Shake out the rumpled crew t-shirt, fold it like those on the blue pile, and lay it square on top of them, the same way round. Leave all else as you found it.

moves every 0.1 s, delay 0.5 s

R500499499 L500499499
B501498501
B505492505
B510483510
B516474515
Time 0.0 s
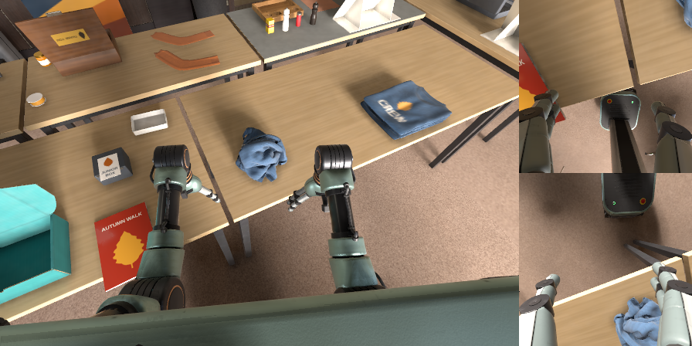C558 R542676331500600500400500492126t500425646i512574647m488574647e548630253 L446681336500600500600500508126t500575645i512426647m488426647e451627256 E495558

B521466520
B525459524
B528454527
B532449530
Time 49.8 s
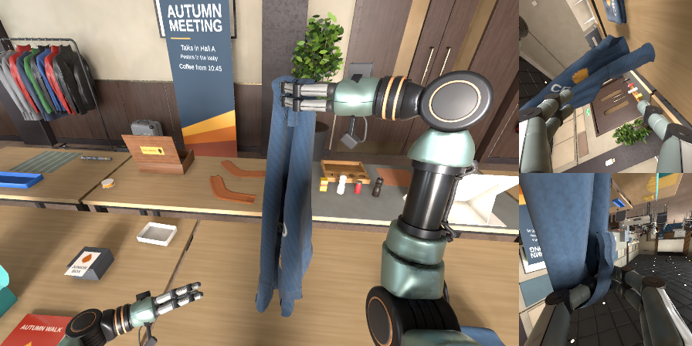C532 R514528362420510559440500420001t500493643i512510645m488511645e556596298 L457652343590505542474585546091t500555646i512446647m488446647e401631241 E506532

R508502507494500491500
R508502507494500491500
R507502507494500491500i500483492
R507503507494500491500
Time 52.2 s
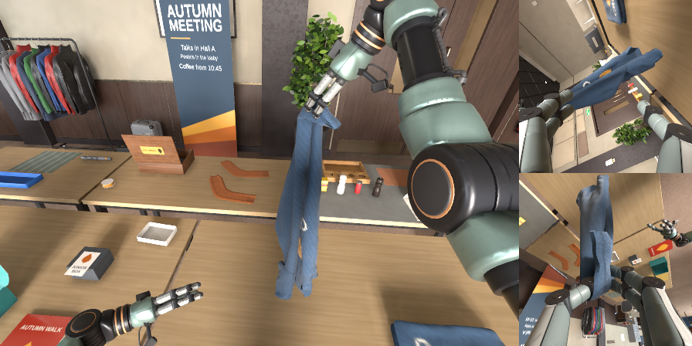C532 R532543384460587528442500419000t500493643i512510645m488511645e557537302 L457652343591505542474585546091t500555646i512446647m488446647e401631241 E506532

hold
R501499495
hold
hold
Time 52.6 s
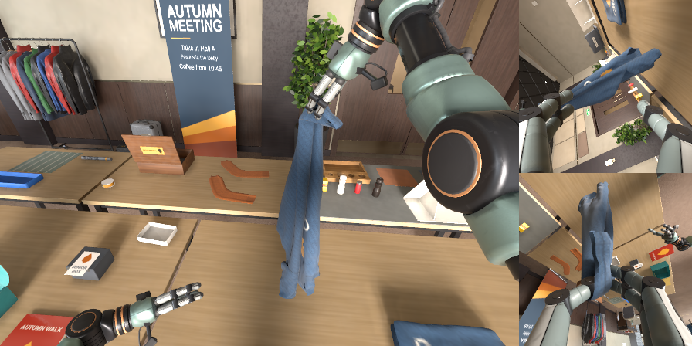C532 R532544385463589527441500419000t500493643i512510645m488511645e557530300 L457652343591505542474585546091t500555646i512446647m488446647e401631241 E506532

R501499496500499500500
hold
hold
hold
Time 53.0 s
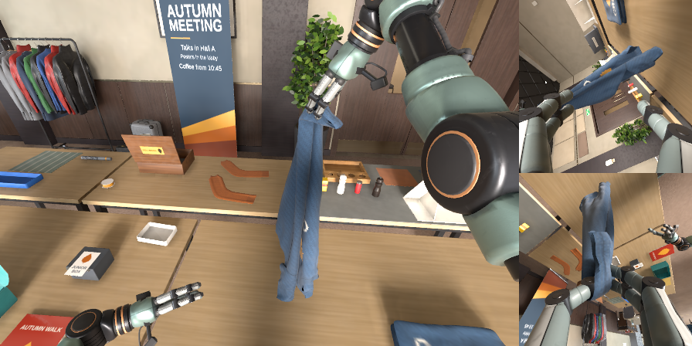C532 R532544385463589527441500419000t500493643i512510645m488511645e557531300 L457652343591505542474585546091t500555646i512446647m488446647e401631241 E506532

hold
hold
hold
hold
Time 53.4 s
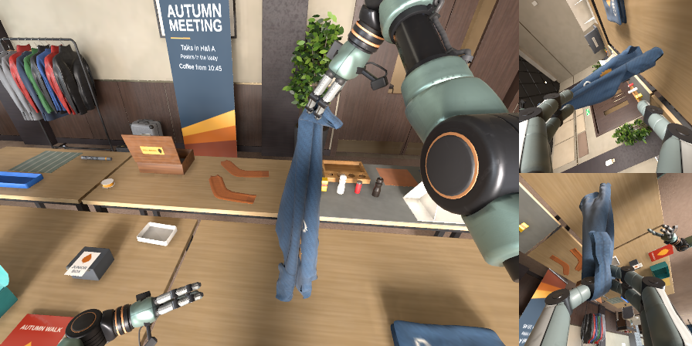C532 R532544385463589526442500419000t500493643i512510645m488511645e557531300 L457652343591505542474585546091t500555646i512446647m488446647e401631241 E506532

hold
hold
hold
hold
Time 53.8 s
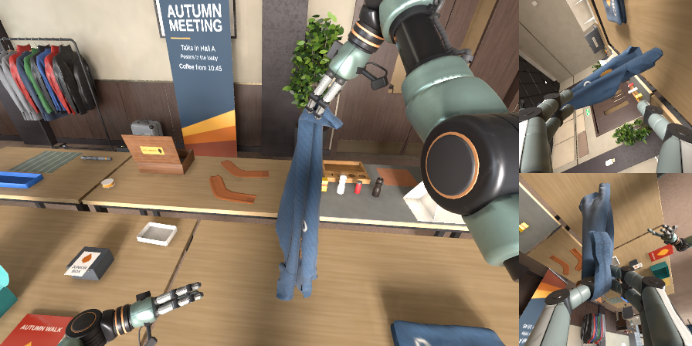C532 R532544385463589526442500419000t500493643i512510645m488511645e557531300 L457652343591505542474585546091t500555646i512446647m488446647e401631241 E506532

R501500497498507502500
R501500497495514504500
R501500497493516505500
R501498496493517505500
R501498495493517505500
R501499496494517505500
R501499497494517505500
R501500497493516505500i500483492
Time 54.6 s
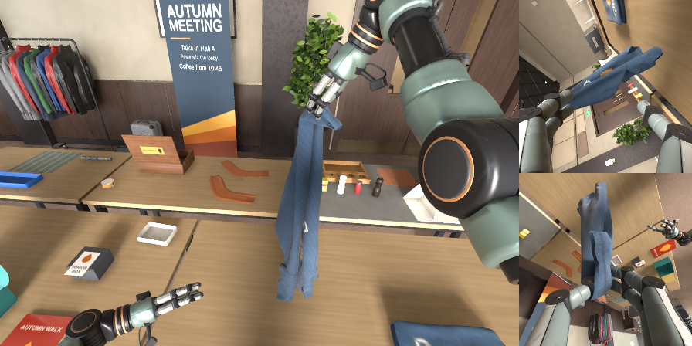C532 R532544385463589527434495425000t500493643i512510645m488511645e557532300 L457652343591505542474585546091t500555646i512446647m488446647e401631241 E506532

R501499497493516505500
R502499496493517505500
R502499496494517505500
R501499496494517505500
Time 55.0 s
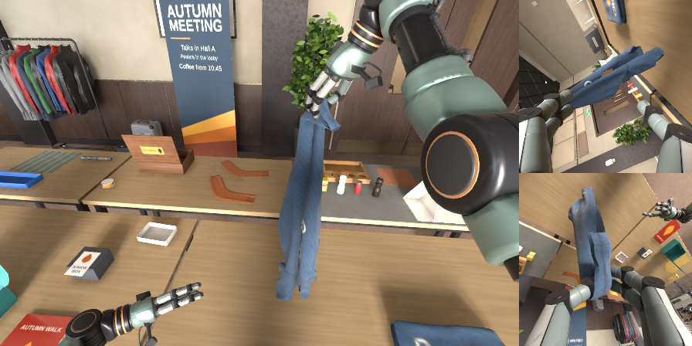C532 R532543385463589527419483445000t500493643i512509645m488511645e557531300 L457652343591505542474585546091t500555646i512446647m488446647e401631241 E506532

R501500497493516505500
R501500497493516505500
R501499496494517505500
R501500496493517505500
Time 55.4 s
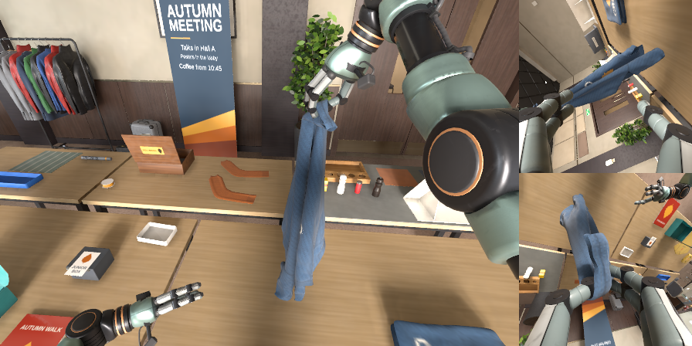C532 R532544385463589526409472468000t500493643i512509645m488510645e557529299 L457652343591505542474585546091t500555646i512446647m488446647e401631241 E506532

R501500497493517505500
R502498496493517505500
R501500496494516505500
R501499496494516505500
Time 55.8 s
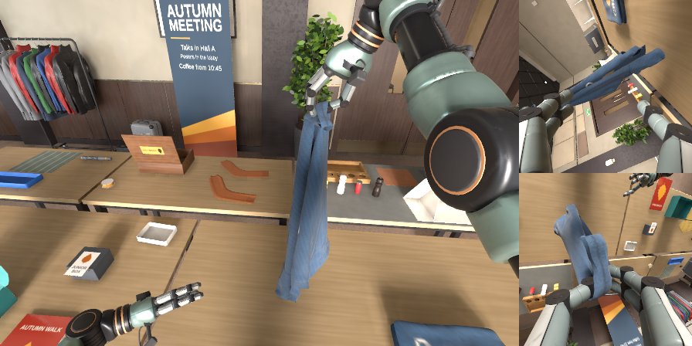C532 R532544385463589526407463494000t500493643i512508645m488510645e557529299 L457652343591505542474585546091t500555646i512446647m488446647e401631240 E506532

R501500496493517505500
R501499497493517505500
R501499496493516505500
R501499496493516505500
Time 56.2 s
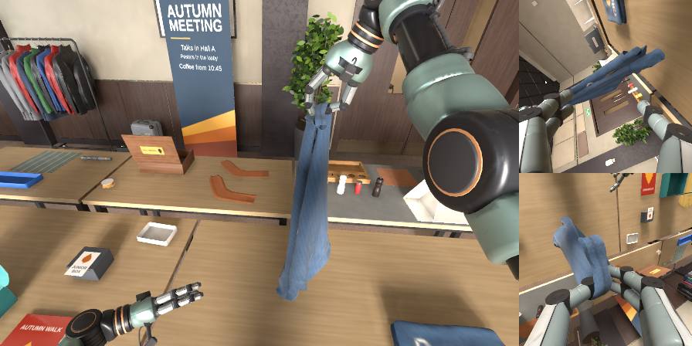C532 R532544385463589526412458521000t500493643i512508644m488509645e557529299 L457652343591505542474585546091t500555646i512446647m488446647e401631241 E506532

R502499496493517505500e500500499
R502500496493517505500e500504502
R502500497494517505500m500484492e500502502
R501499497494517505500
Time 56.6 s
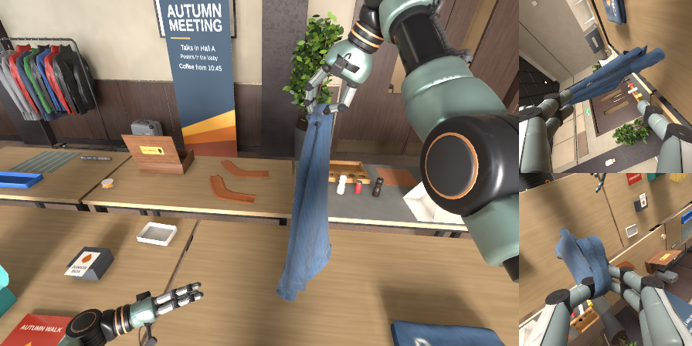C532 R532544385463589526422455543000t500493643i512508644m488509645e557530300 L457652343591505542474585546091t500555646i512446647m488446647e401631241 E506532

R501499496493517505500
R501499496493516505500e500495499
R501499495493516504500e500498500
R501500496493516504500
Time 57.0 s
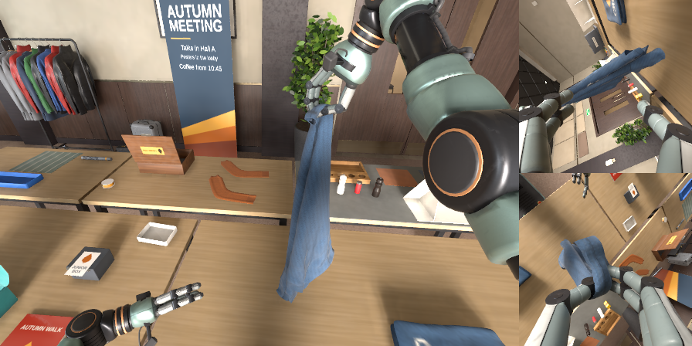C532 R532544385463589526441456568000t500493643i512508644m488509645e557530300 L457652343591505542474585546091t500555646i512446647m488446647e401631241 E506532

R501500497494516505500
R501499496494517505500
R501500496493517505500e500502500
R501500497493516505500
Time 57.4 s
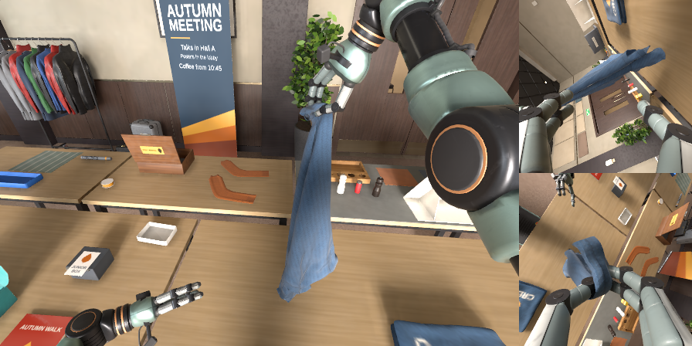C532 R532543385463589526463460584000t500493643i512508644m488509645e557529299 L457652343591505542474585546091t500555646i512446647m488446647e401631240 E506532

R502499496496510503500
hold
R501499496
hold
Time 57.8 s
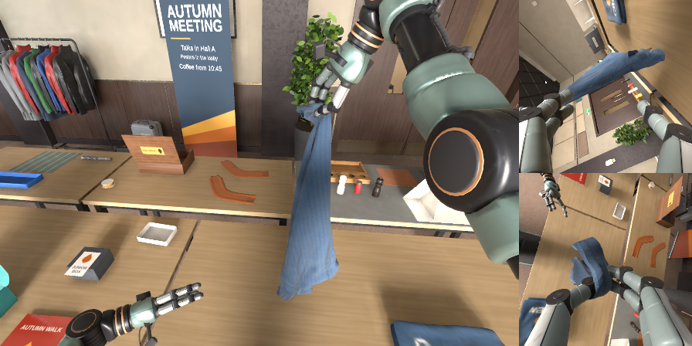C532 R532544385463589526487467594000t500494643i512508644m488509645e557530300 L457652343591505542474585546091t500555646i512446647m488446647e401631241 E506532

hold
hold
hold
hold
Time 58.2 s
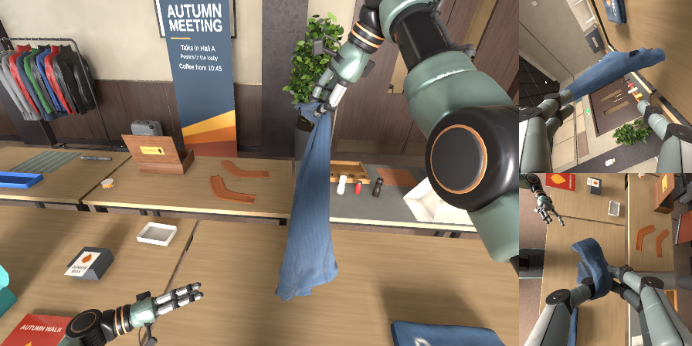C532 R532544385463589526503473596000t500494643i512508644m488509645e557528299 L457652343591505542474585546091t500555646i512446647m488446647e401631241 E506532

hold
hold
hold
hold
hold
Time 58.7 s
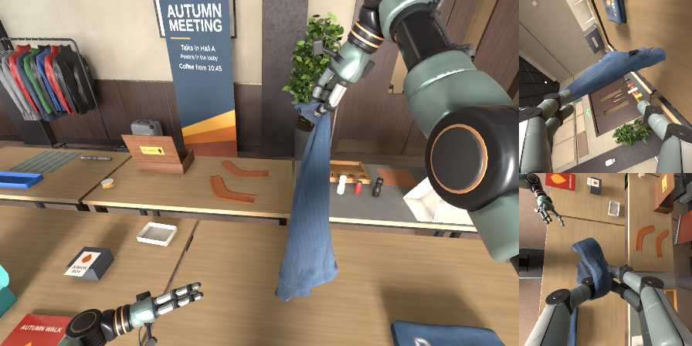C532 R532544385463589526503473596000t500494643i512508644m488509645e557528299 L457652343591505542474585546091t500555646i512446647m488446647e401631241 E506532

hold
hold
hold
hold
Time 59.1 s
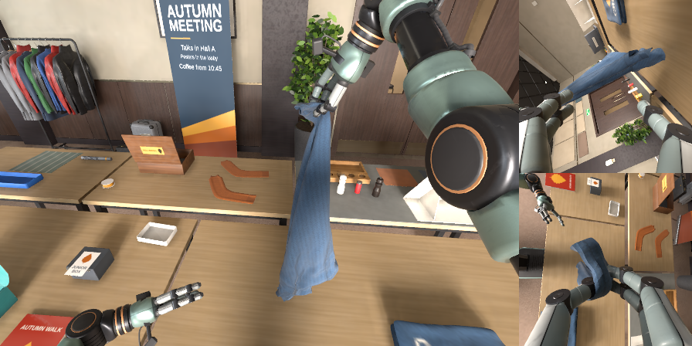C532 R532544385463589526503473596000t500494643i512508644m488509645e557528299 L457652343591505542474585546091t500555646i512446647m488446647e401631241 E506532

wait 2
R501499496497507502500
R501499496494514504500e500501499
R501499496494516505500e501504502
R501500496494516505500e501503502
R502500496493516505500e501500499
R502499496493517505500e500499500
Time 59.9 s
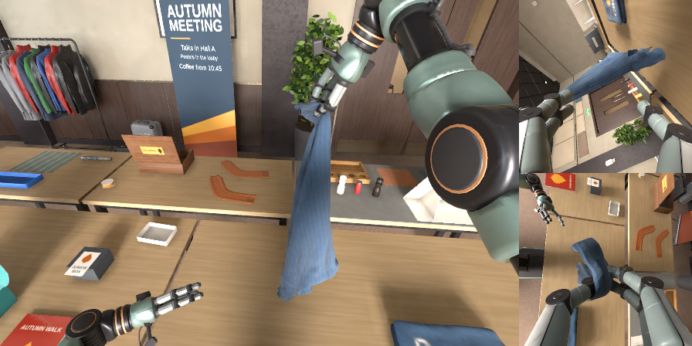C532 R532544385463589526504474596000t500494643i512508644m488509645e557528299 L457652343591505542474585546091t500555646i512446647m488446647e401631241 E506532

R501500496493517505500
R501500496493516505500
R501499496494516505500e500500501
R501499496494516504500e500504502
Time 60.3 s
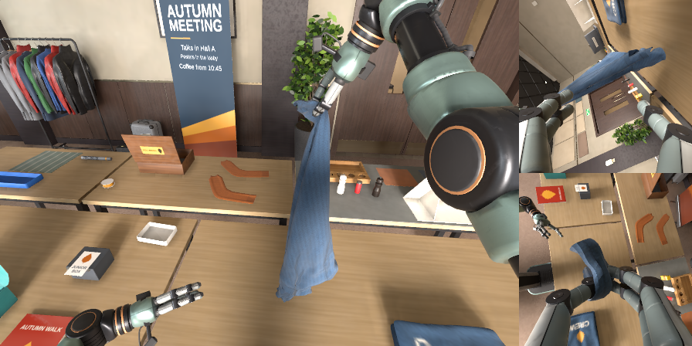C532 R532543385463589526528484595000t500494643i512508644m488509645e557529299 L457652343591505542474585546091t500555646i512446647m488446647e401631241 E506532

R501500496493516504500e500502500
R501499496493516505500e500499499
R502499496494516505500e501500500
R502500496494516505500e501501501
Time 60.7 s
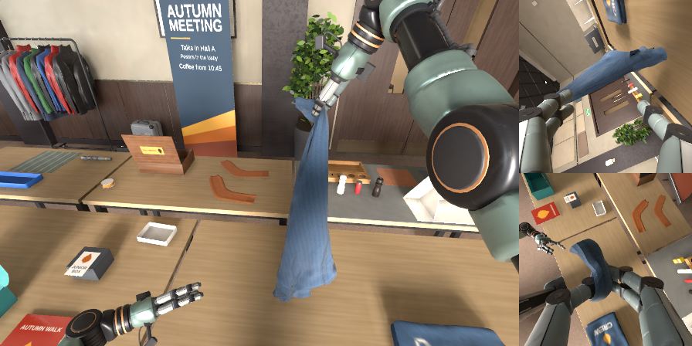C532 R532544385463589526551497586000t500494643i512508644m488509645e557528299 L457652343591505542474585546091t500555646i512446647m488446647e401631241 E506532

R501499496493516505500
R501499496493516505500e500499499
R501499496493516505500e500504501
R501500497494516505500e500504502
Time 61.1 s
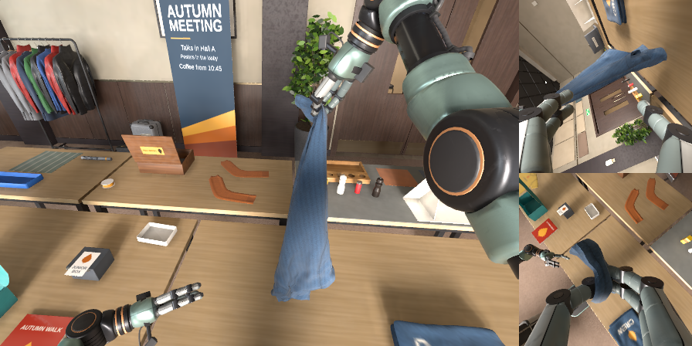C532 R532544385463589526568507573000t500494643i512508644m488509645e557529299 L457652343591505542474585546091t500555646i512446647m488446647e401631241 E506532

R501500497494516505500
R501500496493516504500
R501499496493517505500e500498499
R501498495494516505500e500503502
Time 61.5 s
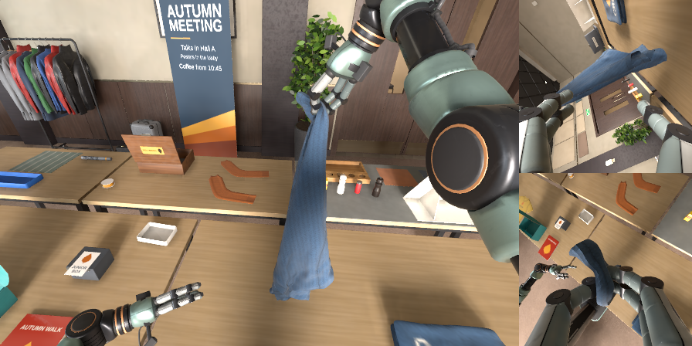C532 R532544385463589526584520551000t500494643i512508644m488509645e557528299 L457652343591505542474585546091t500555646i512446647m488446647e401631241 E506532

R502500496493516505500e500503501
R502500497493516505500e500499499
R501500497493516505500
R501500496493516504500
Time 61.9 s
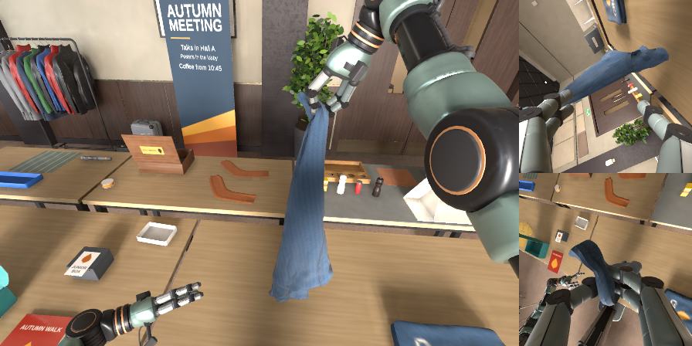C532 R532544385463589526591529530000t500494643i512508644m488509645e557529299 L457652343591505542474585546091t500555646i512446647m488446647e401631240 E506532

R501498495494516504500e500503501
R501499495494515504500e500509503
R501500496496510503500e500504502
Re500499499
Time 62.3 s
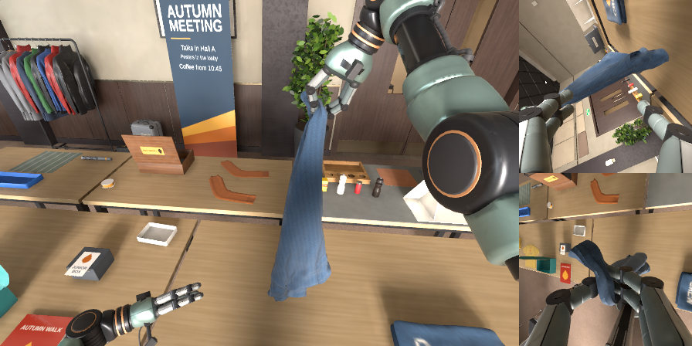C532 R532544385463589526593538504000t500494643i512508644m488509645e557530300 L457652343591505542474585546091t500555646i512446647m488446647e401631241 E506532

hold
hold
hold
hold
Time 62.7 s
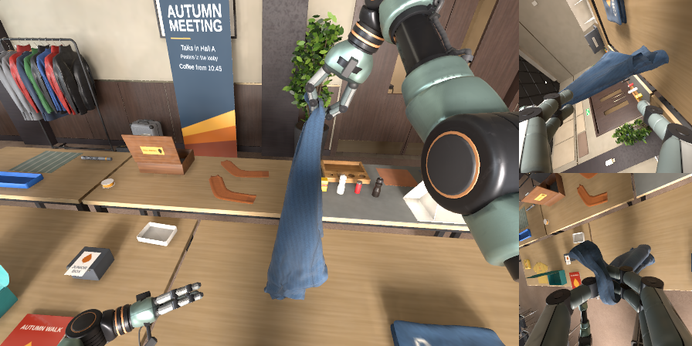C532 R532544385463589526588542479000t500494643i512508644m488509645e557530300 L457652343591505542474585546091t500555646i512446647m488446647e401631241 E506532

hold
hold
hold
hold
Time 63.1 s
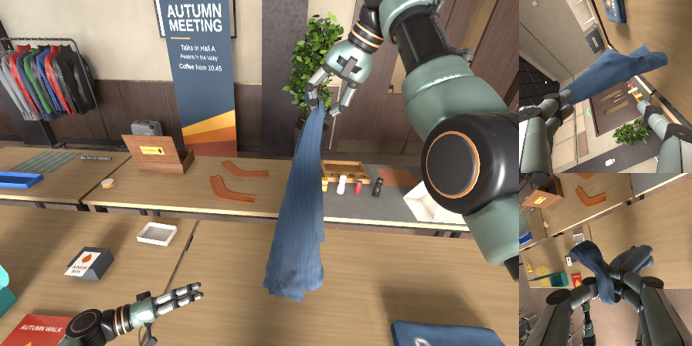C532 R532544385463589526587543475000t500494643i512508644m488509645e557530300 L457652343591505542474585546091t500555646i512446647m488446647e401631241 E506532

hold
hold
hold
hold
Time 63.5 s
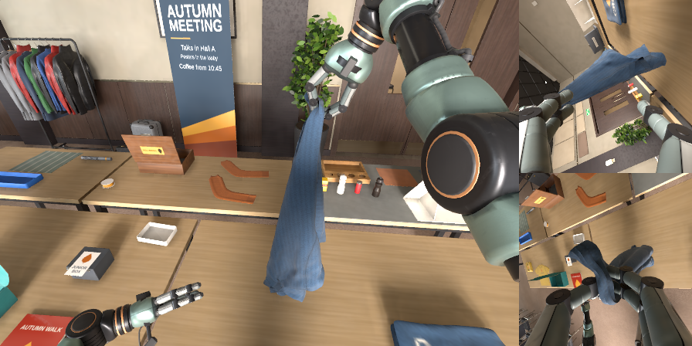C532 R532544385463589526587543476000t500494643i512508644m488509645e557530300 L457652343591505542474585546091t500555646i512446647m488446647e401631241 E506532

hold
hold
hold
hold
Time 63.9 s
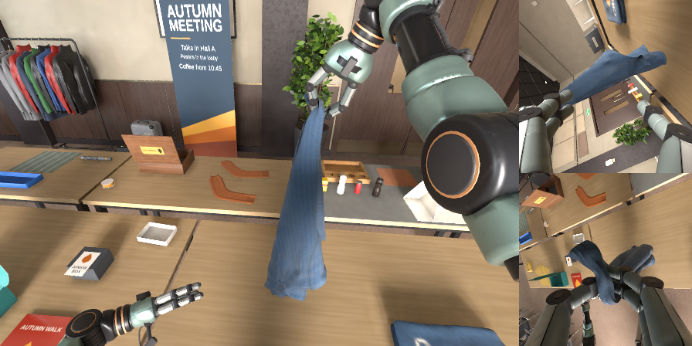C532 R532544385463589526587543476000t500494643i512508644m488509645e557530300 L457652343591505542474585546091t500555646i512446647m488446647e401631241 E506532

hold
hold
hold
hold
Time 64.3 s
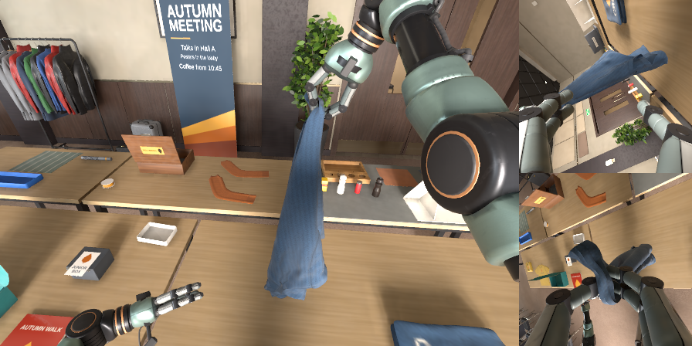C532 R532544385463589526587543476000t500494643i512508644m488509645e557530300 L457652343591505542474585546091t500555646i512446647m488446647e401631241 E506532

hold
hold
hold
hold
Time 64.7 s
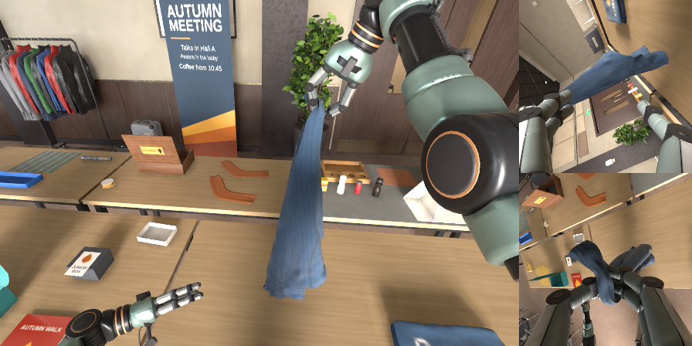C532 R532544385463589526587543476000t500494643i512508644m488509645e557530300 L457652343591505542474585546091t500555646i512446647m488446647e401631241 E506532

hold
hold
hold
hold
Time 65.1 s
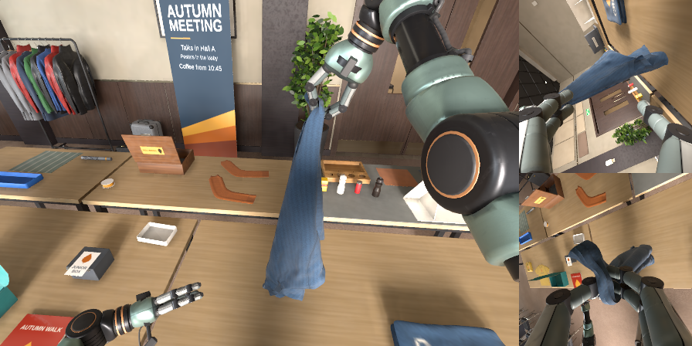C532 R532544385463589526587543476000t500494643i512508644m488509645e557530300 L457652343591505542474585546091t500555646i512446647m488446647e401631241 E506532

hold
hold
R499498497500503501500 L503501497493500496500t500499500
R498497496500505502500 L506504494486499492500i500499500m500499500
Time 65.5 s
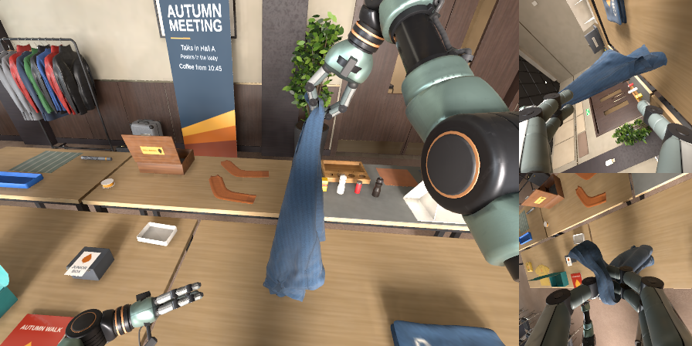C532 R532544385463589526587543476000t500494643i512508644m488509645e557530300 L457652343591505542474585546091t500555646i512446647m488446647e401631241 E506532

R497497496500506502500 L507505493484499491500t500496500i500502500m500502500
R497498496500507501500 L508505493484499491500t500498500
R497497496501507501500 L507504494484499492500t500496500
R497497496501506502500 L507505494484499492500t500500499i500502500m500502500
R497496497500506502500 L508505495484499491500t500497500i500502500m500503500
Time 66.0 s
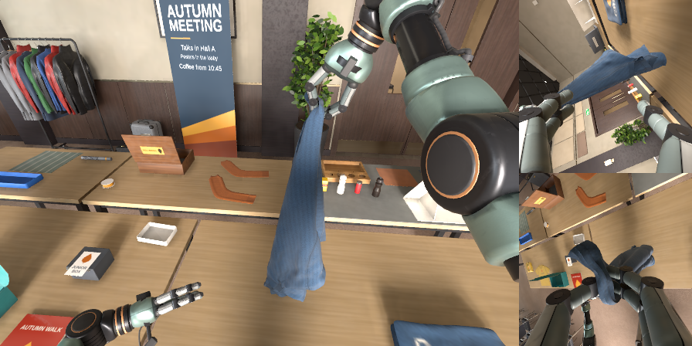C532 R532543385463589527586543474000t500494643i512508644m488509645e556531300 L457652343591505542476587542091t500555646i512446647m488446647e402631241 E506532

R497496497500506501500 L508505495484499491500t500500499m500502500
R497495497500507501500 L507505494484499491500t500497500i500503500m500503500
R497496497500507502500 L507505494484499491500t500500499i500502500m500501500
R497496497500506502500 L508505495484499492500t500498501i500502500m500503500
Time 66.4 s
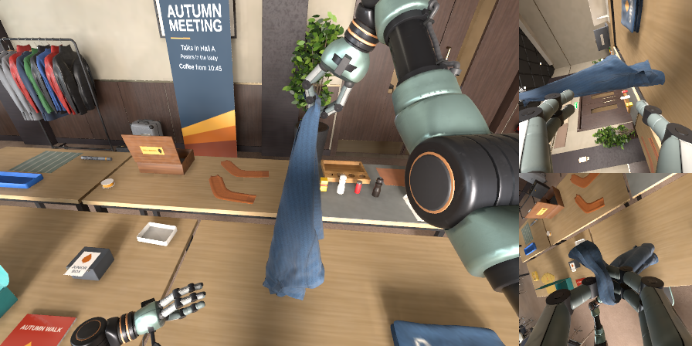C532 R530542385464588531583545466000t500494643i512508644m488509645e555538302 L460655341590503543487597520087t500552646i512448647m488448647e404632238 E506532

R497497497500506501500 L508504496484499492500t500500501m500501500
R497496497501507501500 L508504496484499491500t500498501i500502500m500502500
R497496497501507502500 L508505496484499491500t500500499i500501500m500501500
R497496498500506502500 L509505497484499492500t500498500i500502500m500502500
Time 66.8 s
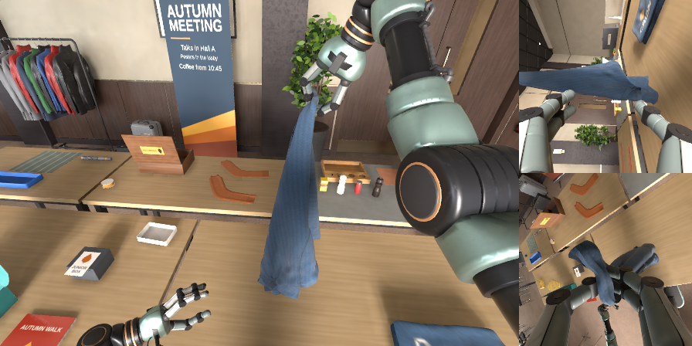C532 R529541385466587535578547459000t500494643i512508644m488509645e554540303 L463657339590501544501600495083t500550645i512450647m488450647e407634237 E506532

R497496498500506501500 L509504498484499492500t500499500m500501500
R497495497500506501500 L508504498485499491500t500498500i500502500m500502500
R496496497500507502500 L508505497486500491500t500499500m500501500
R497496497501507502500 L509505497486500491500t500498500i500502500m500503500
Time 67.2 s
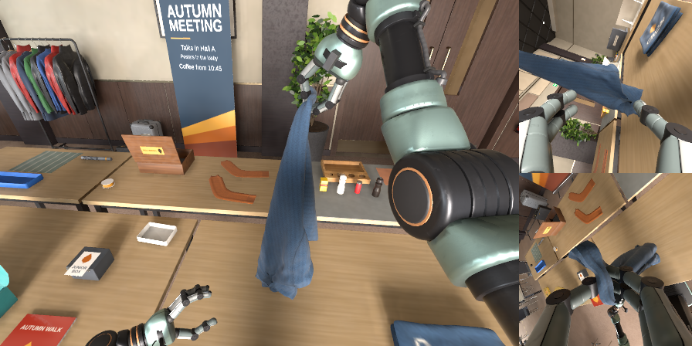C532 R527540385468587538573549452000t500494643i512508644m488509645e552543303 L466660338589501545514595472080t500549646i512452647m488452647e411635235 E506532

R497496498501506501500 L509505498486500491500t500499500m500501500
R497496498500506501500 L509505499486500491500t500497500i500503500m500503500
R496496497500507502500 L509505498486500491500t500499500i500501500m500501500
R497496497501507502500 L509504498486500491500t500497500i500503500m500503500
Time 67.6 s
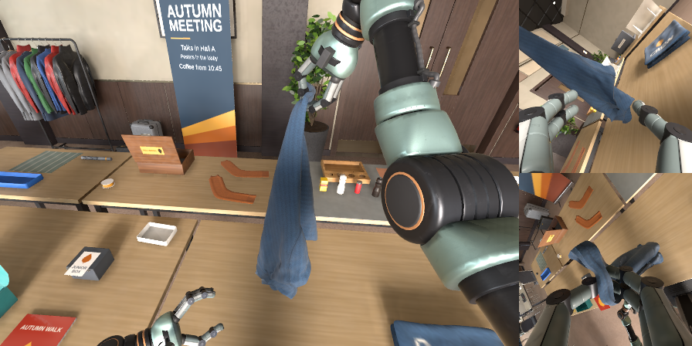C532 R525539385470586541567550445000t500494643i512508644m488509645e550543303 L470662337589500546526583451077t500547646i512453647m488453647e414637234 E506532

R497496497501506501500 L509505498486501490500t500500499i500500499m500500499
R497496498500506501500 L509505498486501490500t500496500i500503500m500503500
R496495498500507501500 L509505497485500491500t500499500i500501500m500501500
R496496498500507502500 L510505497485500491500t500500501
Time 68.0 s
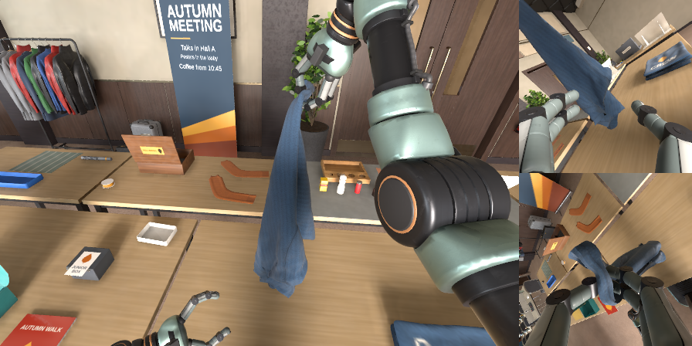C532 R524538385472585544561552440000t500494643i512508644m488509645e548544303 L473664337589498546535569437074t500546646i512455647m488455647e418638235 E506532

R497495497501506502500 L510505498486500491500t500501500
R497496497501506501500 L510504498486500491500
R497496497500507501500 L510504498486500491500
R496496498500507502500 L510505498485500491500t500496500i500503500m500503500
